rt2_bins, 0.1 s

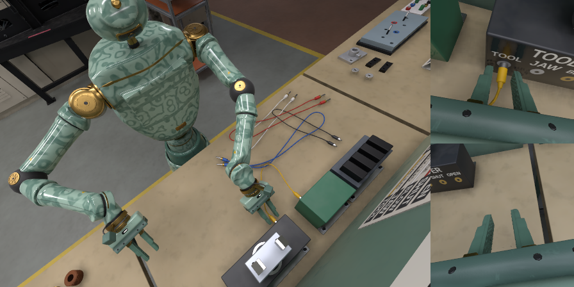R 552 -359 952, 76 9 -64, 12 -99 0, 28. L 714 17 860, 74 1 -67, 1 -100 0, 28. Base. Camera 787 -143 1596, -52 24 -82, 62 77 -17

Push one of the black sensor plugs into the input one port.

0 128 128 128 128 128 128 191 120 132 136 128 129 129 189 128 128 128
